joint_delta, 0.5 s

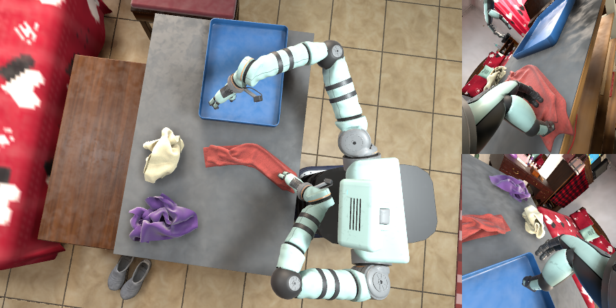R joints 91 102 -53 96 126 -77 23, 592 -398 943, 0 -1 -100, 94 34 -1, 45, tips 13 11 104, 18 68 105, 4 68 105. L joints 132 27 -87 130 87 -86 127, 352 -112 819, 0 0 -100, -77 64 0, 40, tips 13 -13 104, 18 -66 105, 3 -65 105. Torso joints 79. Base. Camera 578 -80 2034, 0 -12 -99, -100 4 0

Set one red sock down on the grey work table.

R500499500499500500500500t500500500i500500500m500500500 L493494493499489499505501t500500500i500500500m500500500 B500500500
